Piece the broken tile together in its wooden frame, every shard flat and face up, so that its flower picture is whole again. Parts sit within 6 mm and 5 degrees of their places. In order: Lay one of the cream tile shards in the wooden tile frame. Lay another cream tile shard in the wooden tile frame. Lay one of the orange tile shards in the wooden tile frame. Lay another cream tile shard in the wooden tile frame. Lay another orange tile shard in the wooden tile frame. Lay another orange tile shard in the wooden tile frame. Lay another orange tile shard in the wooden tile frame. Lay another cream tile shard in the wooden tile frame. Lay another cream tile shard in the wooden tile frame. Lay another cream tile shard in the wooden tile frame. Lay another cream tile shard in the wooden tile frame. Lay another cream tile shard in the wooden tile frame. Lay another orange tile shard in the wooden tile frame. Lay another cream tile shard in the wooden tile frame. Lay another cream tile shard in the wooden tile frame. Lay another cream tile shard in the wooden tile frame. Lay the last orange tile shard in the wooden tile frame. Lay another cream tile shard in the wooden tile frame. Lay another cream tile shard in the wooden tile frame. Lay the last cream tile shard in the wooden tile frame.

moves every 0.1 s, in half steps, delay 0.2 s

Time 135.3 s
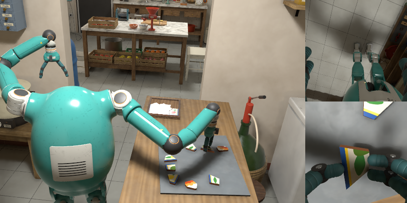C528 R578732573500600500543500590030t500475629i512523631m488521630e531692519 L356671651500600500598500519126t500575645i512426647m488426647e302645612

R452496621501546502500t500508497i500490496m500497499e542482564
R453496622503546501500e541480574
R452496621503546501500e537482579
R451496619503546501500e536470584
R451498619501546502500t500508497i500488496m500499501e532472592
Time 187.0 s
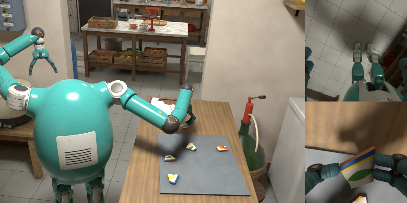C528 R553732627500600499598500521043t500470630i512530631m488530631e529691559 L336671662500600500594500534126t500575645i512426647m488426647e288645616

R468502625503528501500e529470604
R468504625500528500500e518480614
R466504626502526499500e507488619
R465504629502526499500e499484619
R464506627502528499500
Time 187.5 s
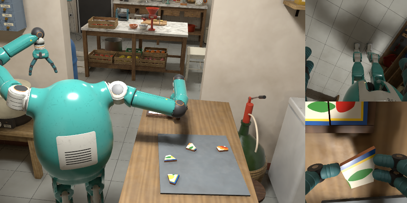C528 R544733661500600499600500494043t500470630i512530631m488530631e539684588 L336671662500600500594500534126t500575645i512426647m488426647e288645616

R464506622503528501500
R467506610503524501500
R473506594502520499500
R476508588502518499500
R478510587502518499500
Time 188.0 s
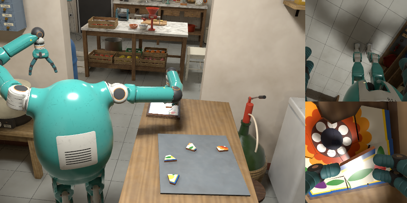C528 R534734697500600499595500468043t500470630i512530631m488530631e533679626 L336671662500600500594500534126t500575645i512426647m488426647e288645616

R477510589503518501500
R475510590502518499500e441514587
R475512584502518499500e436506587
R477514571502514499500
R485518546500508500500
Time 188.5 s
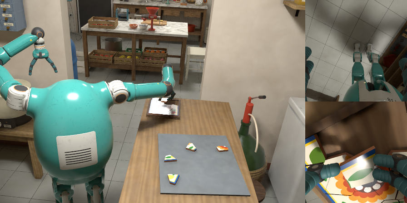C528 R528737721500600499587500451043t500470630i512530631m488530631e518683650 L336671662500600500594500533126t500575645i512426647m488426647e288645616

R493518521500504500500
hold
R498502501502500499500
hold
hold
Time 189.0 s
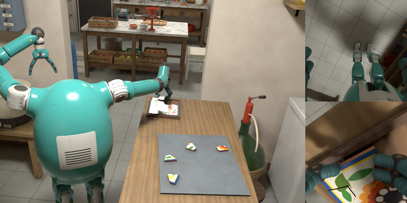C528 R525740730500600499584500446043t500470630i512530631m488530631e511684657 L336671662500600500594500533126t500575645i512426647m488426647e288645616

hold
R500500504496498500500
R498502505493496499500
R497506504
R498508501
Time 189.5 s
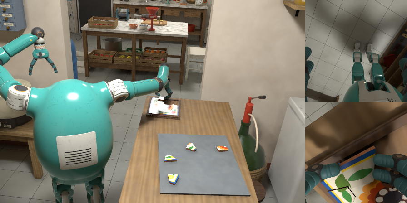C528 R525740730500600497585498447043t500470630i512530631m488530631e509683659 L336671662500600500594500534126t500575645i512426647m488426647e288645616

R501506497
R502506495
R500506496
R497506499
R496506502
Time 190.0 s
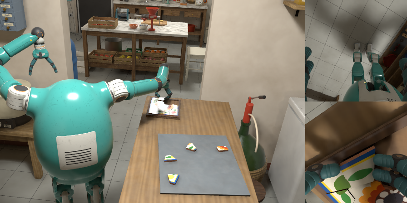C528 R525742730501600496585498447043t500470630i512530631m488530631e508684659 L336671662500600500594500533126t500575645i512426647m488426647e288645616

R495506503t500506498i500495499m500495498
Rt500501500i500499500m500499500
Rt500499500i500501500m500501500
R500498500t500497500i500503501m500503500
Rt500496500i500503502m500503501
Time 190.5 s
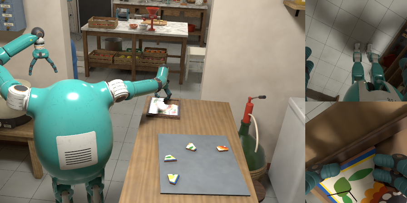C528 R524743730500600497585498447043t500470630i512530631m488530631e508685659 L336671662500600500594500533126t500575645i512426647m488426647e288645616

Rt500496501i500502501
R500498500t500498501
hold
hold
R500494500
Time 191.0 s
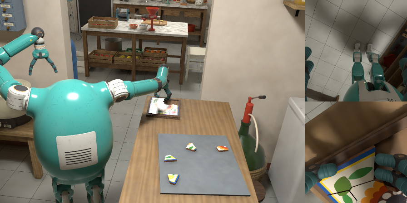C528 R524743730500600496585498447050t500466631i512533632m488533632e508685659 L336671662500600500594500533126t500575645i512426647m488426647e288645616

R502488499
R504480496501500502500
R507474488502502504500
R518474469504506507500
R531478449504508507500
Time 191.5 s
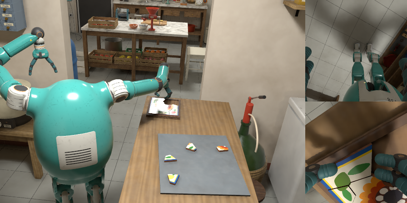C528 R525739729499600497585499447050t500466631i512533632m488533632e511683657 L336671662500600500594500533126t500575645i512426647m488426647e288645616

R543480430504512507500e572478420
R547482419504514507500t500501499e575452407
R543486421503512505500i500499499m500499499e562434414
R539490430502510504500e544440427
R535494436502510504500i500501500m500501500e533462437
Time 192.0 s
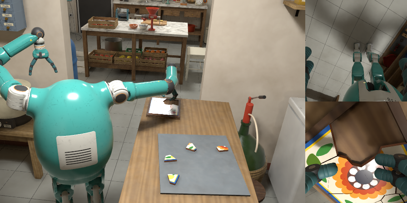C528 R534734713494600501579505439049t500466631i512533632m488533632e526678640 L336671662500600500594500533126t500575645i512426647m488426647e288645616

R537496435502510504500t500502500i500499500m500499500e531488431
R540496431501512502500t500500499i500500499m500500499e529516428
R544498422500514500500t500501500i500498499m500498499e524530421
R553494409500514500500t500499501i500499500m500499500
R564494395500516500500t500502500i500498500m500498500
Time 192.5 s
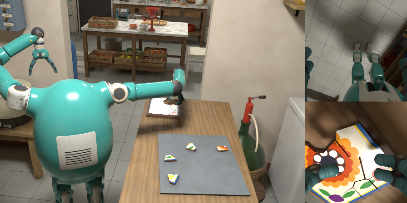C528 R545732692492600505572509431047t500468629i512532631m488532631e537672616 L336670662500600501594500533126t500575645i512426647m488426647e288645615

R566488389502518499500t500499501i500499500m500499500
R568494384499520498500t500502499i500498499m500498499
R565496383499520498500t500498501i500499500m500499500
R563498384499518498500t500501499i500498499m500498499
R564500386496518497500t500502499i500499500m500499500e491498419
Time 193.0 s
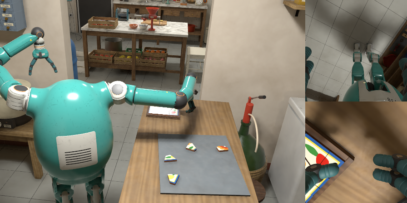C528 R563730662494600506559509419044t500468630i512530630m488530631e540677588 L336671662500600500594500533126t500575645i512426647m488426647e288645616

R565502388496518497500t500505499i500499500m500498500e487504428
R565504388496518497500t500502500m500500501e485518438
R564506386496520497500m500499500e484514445
R564506386496520497500
R566508385495518498500
